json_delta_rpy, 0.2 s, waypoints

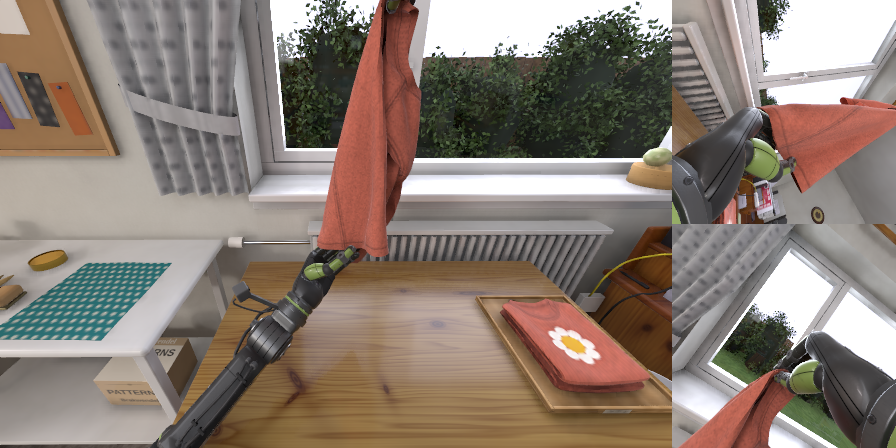R 567 -78 645, 76 14 -64, 63 9 77, 0, tips 15 41 125, 22 52 126, 4 49 126, -12 47 122, -28 49 109. L 531 -25 267, 2 -79 62, -100 -1 1, 23, tips 15 -28 124, 21 -66 125, 4 -66 125, -12 -65 122, -27 -68 109. Base. Head 0 29. Camera 113 -1 542, 88 0 -48, 0 -100 0

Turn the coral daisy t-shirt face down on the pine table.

{"right": {"position": {"x": -0.6, "y": 1.0, "z": 0.3}, "rotation": {"roll": -0.1, "pitch": 0.0, "yaw": 0.0}, "thumb": {"thumb_x": 6.5, "thumb_y": 42.9, "thumb_z": -26.3}, "index": {"index_x": -3.8, "index_y": -26.5, "index_z": -13.1}, "middle": {"middle_x": 1.5, "middle_y": -13.2, "middle_z": -7.5}, "ring": {"ring_x": 0.0, "ring_y": 0.7, "ring_z": 0.0}, "little": {"little_x": 0.1, "little_y": 0.8, "little_z": -0.1}}, "left": {"position": {"x": -1.1, "y": -0.5, "z": 0.1}, "grip": 0.17, "thumb": {"thumb_x": 0.0, "thumb_y": -3.4, "thumb_z": 0.0}, "index": {"index_x": 0.0, "index_y": 4.3, "index_z": 0.0}, "middle": {"middle_x": 0.0, "middle_y": 3.8, "middle_z": 0.0}, "ring": {"ring_x": 0.0, "ring_y": 5.8, "ring_z": 0.0}, "little": {"little_x": 0.0, "little_y": 4.8, "little_z": 0.0}}, "base": {"forward": 0.0, "left": 0.8, "turn_left": 0.0}, "head": {"pan": -0.1, "tilt": 0.1}}
